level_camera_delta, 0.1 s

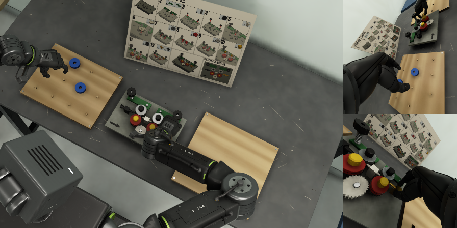R 88 1332 456, 8 99 8, 46 -11 88, 3, tips 13 28 104, 13 51 105, 5 38 53, -9 36 47, -19 36 43. L -279 1249 611, 0 100 0, -95 0 -31, 28, tips 12 -12 104, 12 -67 105, 5 -37 62, -8 -34 55, -18 -33 50. Base. Camera 1396, 7 93 36, 100 -8 0

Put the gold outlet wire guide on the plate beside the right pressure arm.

R500500500500500500504t500497500i500503500m500500500r500499501l500500500 L500500500500500500501t500500500i500500500m500500500r500500499l501500499 B500500500
